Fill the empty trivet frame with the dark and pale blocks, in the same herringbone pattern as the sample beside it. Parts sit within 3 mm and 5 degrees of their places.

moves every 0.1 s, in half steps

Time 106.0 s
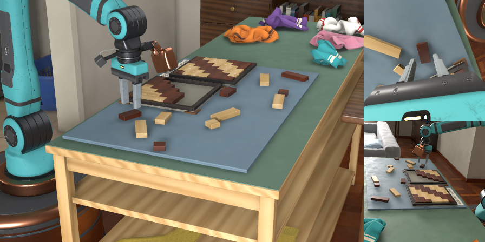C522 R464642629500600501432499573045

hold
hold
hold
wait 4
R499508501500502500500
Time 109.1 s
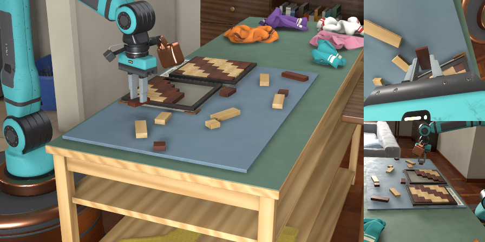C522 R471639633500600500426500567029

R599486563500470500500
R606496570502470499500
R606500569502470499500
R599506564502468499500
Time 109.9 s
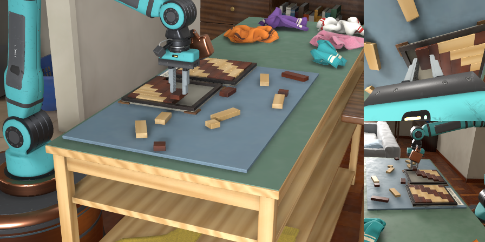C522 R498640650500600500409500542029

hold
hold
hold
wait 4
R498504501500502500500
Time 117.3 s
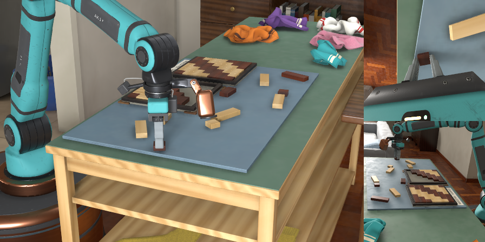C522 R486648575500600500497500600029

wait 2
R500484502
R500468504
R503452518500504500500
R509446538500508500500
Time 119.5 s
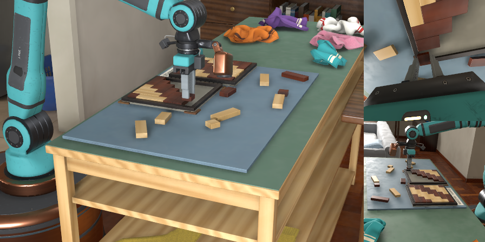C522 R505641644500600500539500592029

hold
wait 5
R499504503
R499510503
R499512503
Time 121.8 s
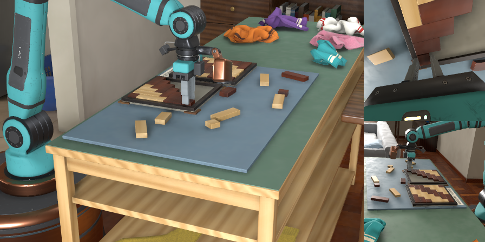C522 R505645645500600500540500592029

R496502495
hold
hold
R498498501
R499498503
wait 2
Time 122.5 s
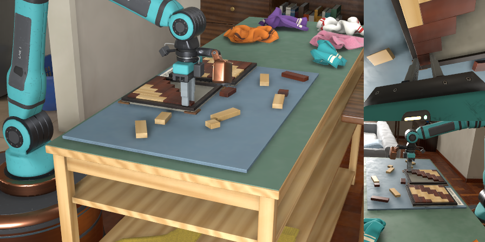C522 R504646644500600500540500592029

R499498503500500500516
hold
hold
hold
R498490501
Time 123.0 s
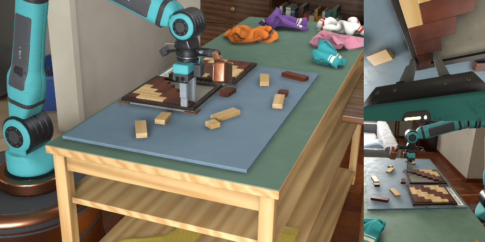C522 R504646644500600500540500592045

R498480501
R502466495500504500500
R508458483500512500500
R517458464500522500500
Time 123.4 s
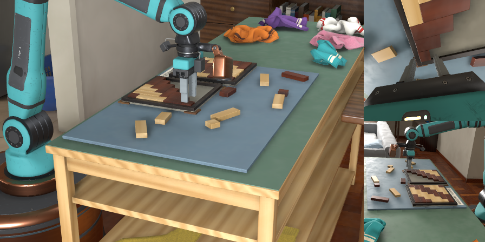C522 R505642644500600500542500591045

R525466445498532501500
R535476427498540501500
R541486413498542501500
R545494406499544498500
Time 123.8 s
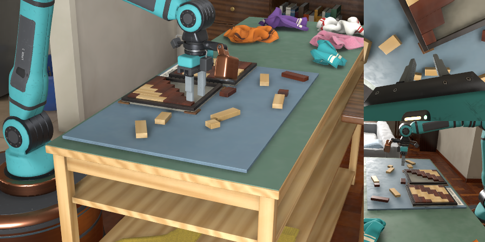C522 R511638631500600500560500580045

R548500402499544498500
R544506405499544498500
R541510414500544500500
R533516429500540500500
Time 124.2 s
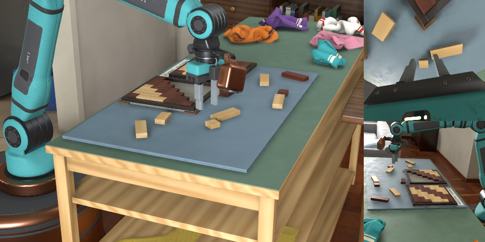C522 R517639618500600500576500565045

R526520446500534500500
R517520465498524499500
hold
hold
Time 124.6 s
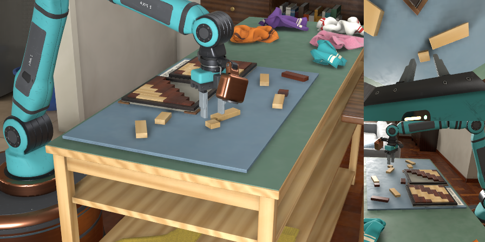C522 R521642611500600500585500552045

hold
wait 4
R499510502
R499522502
R499528502
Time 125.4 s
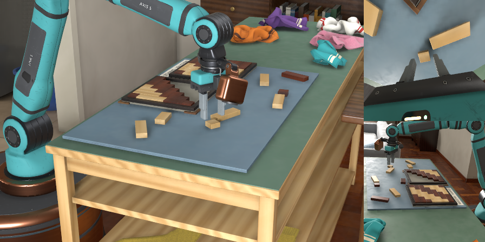C522 R521643611500600500586500552045

R499526502
hold
hold
R497500501
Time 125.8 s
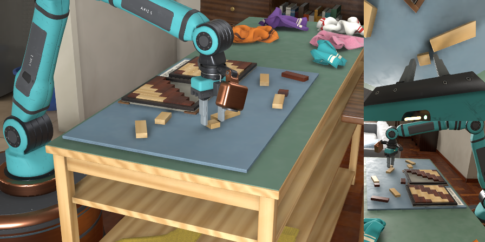C522 R521648610500600500586500552045

hold
hold
hold
R499496502500500500460
R499496502500500500460
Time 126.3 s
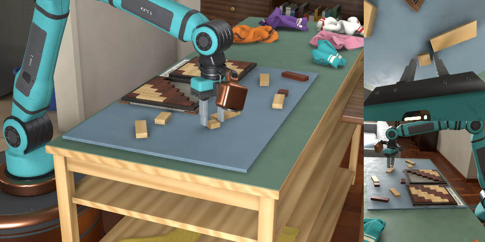C522 R521648610500600500586500552033

R499496502500500500460
R499498502500500500490
R498498503500500500490
R498498503500500500490
hold
hold
R499496502
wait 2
R499484502
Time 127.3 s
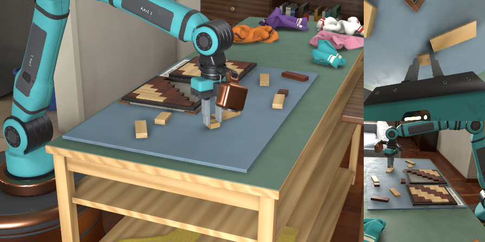C522 R521648610500600500585500552029

R498470503500502500500
R495454511500508500500
R493446524500518500500
R487450541500530500500
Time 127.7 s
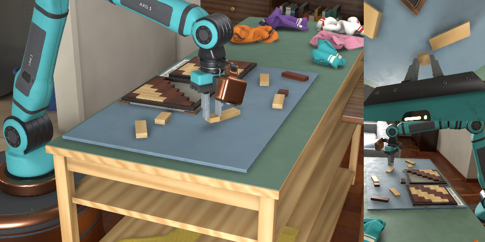C522 R520643611500600500587500549029

R482460556499540502500
R477476571499546502500
R475486578500548500500
R472494583500548500500
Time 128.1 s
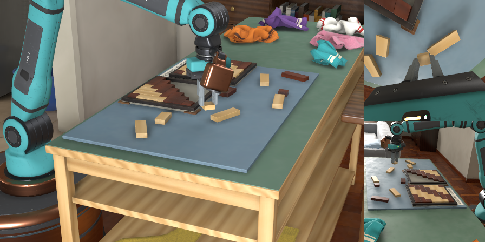C522 R518638619500600500595500531029

R472496585500548500500
R473496588500548500500
R471496587500548500500
R473498586500548500500
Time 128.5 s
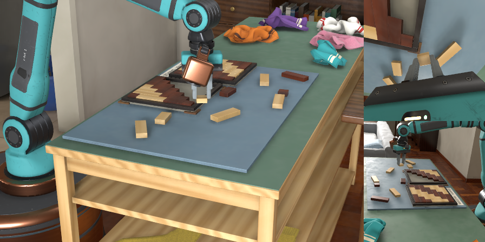C522 R513638634500600500600500501029

R473500584500550500500
R475506580502550500500
R477508570502548500500
R482512555502540500500
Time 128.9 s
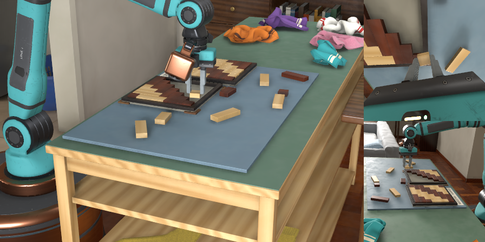C522 R510639647500600500597500474029

R486514541500532500500
R491512524500520500500
hold
hold
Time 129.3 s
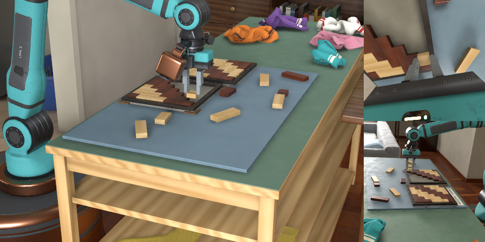C522 R508641652500600500592500460029

hold
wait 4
R500504500
R500510500
R500512500
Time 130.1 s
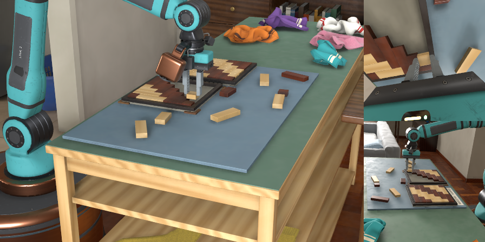C522 R508642652500600500592500460029

R498510501
R493506499
R488502498
R488500498
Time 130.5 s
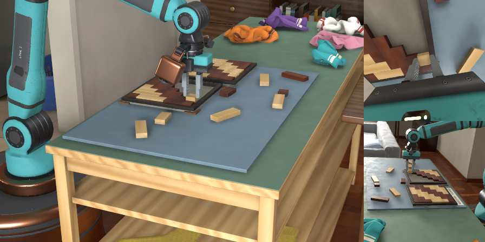C522 R507643651500600500592500460029

hold
hold
R496498500
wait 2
R498498501
R499498503
R499502503
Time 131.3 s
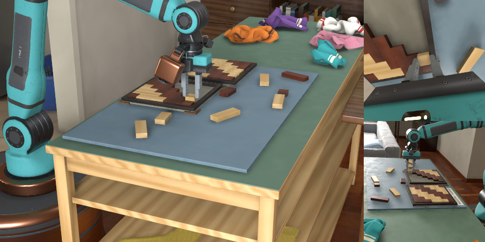C522 R507643651501600500592499460029

R499506503
R501508502
R501508502
hold
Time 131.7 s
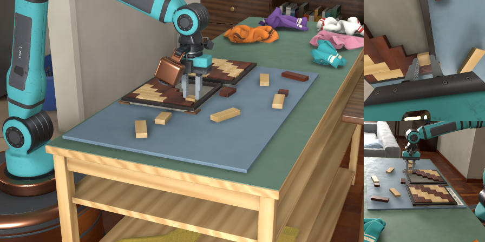C522 R507645651500600500592500460029

R500502500
hold
hold
hold
R499498503500500500516
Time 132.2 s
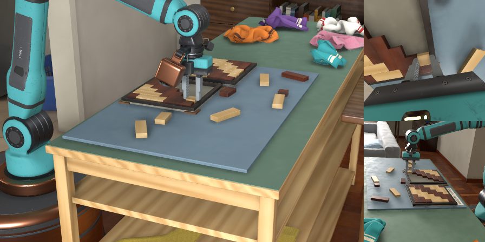C522 R508645651500600500592500460029

hold
hold
R498496501
R498494501
R498484501
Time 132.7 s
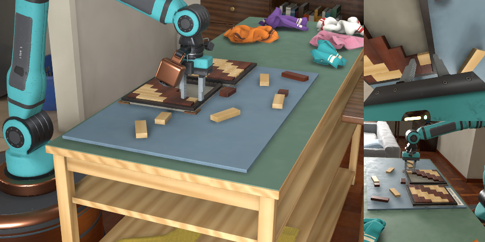C522 R508645651500600500592500460045

R497474499
R488466488
R477462471500496500500
R460466448500494500500
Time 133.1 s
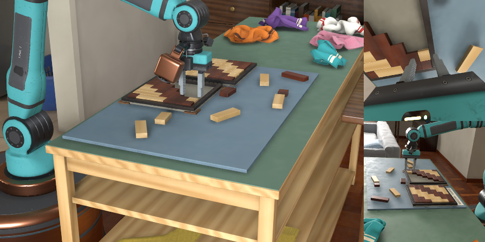C522 R506641650500600500592500461045

R447474427500492500500
R434484408500490500500
R427494398498490501500
R427502400498490501500
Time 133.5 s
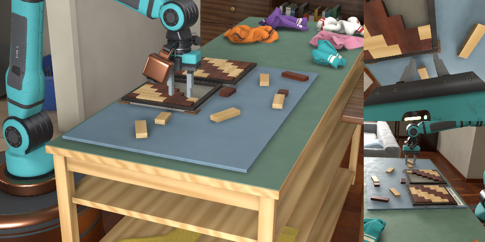C522 R497638637500600501594500465045

R433512410498490501500
R448520429
R461524448498494501500
R477520469
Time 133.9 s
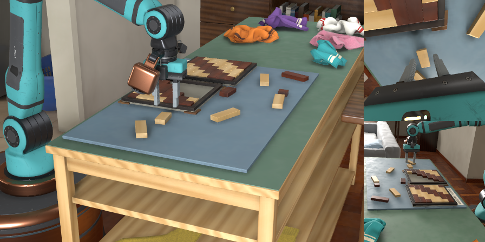C522 R489640625500600500595500469045

hold
hold
R496498501500500500500
hold
